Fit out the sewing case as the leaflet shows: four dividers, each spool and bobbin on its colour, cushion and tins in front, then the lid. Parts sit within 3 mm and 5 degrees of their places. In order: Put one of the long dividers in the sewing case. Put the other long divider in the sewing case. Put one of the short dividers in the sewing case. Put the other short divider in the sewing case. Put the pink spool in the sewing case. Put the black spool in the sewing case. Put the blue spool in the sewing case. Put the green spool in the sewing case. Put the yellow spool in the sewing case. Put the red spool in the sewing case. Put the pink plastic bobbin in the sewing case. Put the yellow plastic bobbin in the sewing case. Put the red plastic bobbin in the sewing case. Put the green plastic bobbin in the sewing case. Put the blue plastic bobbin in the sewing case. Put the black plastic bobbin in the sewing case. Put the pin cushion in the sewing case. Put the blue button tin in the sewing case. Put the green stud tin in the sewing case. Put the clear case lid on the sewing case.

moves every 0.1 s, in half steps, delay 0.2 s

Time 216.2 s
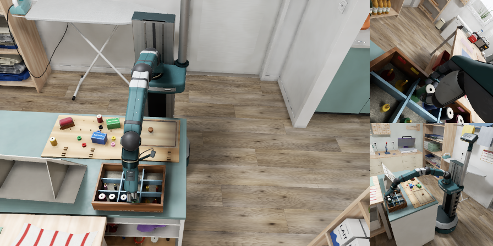C547 R462764392500600500496500400020t515528625i521563626m503564626e463698509

R500504500
hold
hold
Rt500504499i500498499m500498499
Rt500499500i500499500m500499500
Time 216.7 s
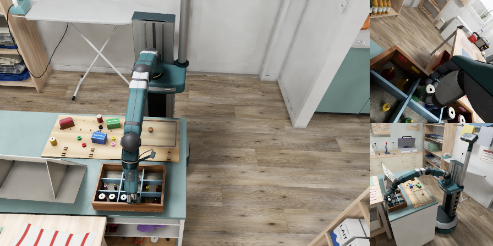C547 R462764392500600500496500400020t515528625i521563626m503564626e463698509

Rt500498500i500502500m500502500
Rt500496500i500504500m500505500
Ri500504500
hold
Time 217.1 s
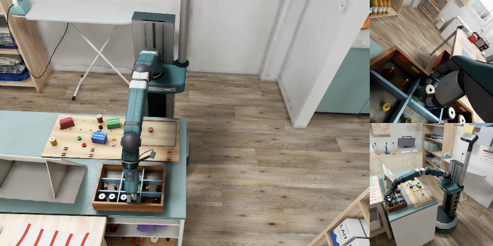C547 R462765392500600500496500400023t515526625i521564626m503564625e463698509

Rt500501500
Rt500501500m500505501
hold
Rm500506502
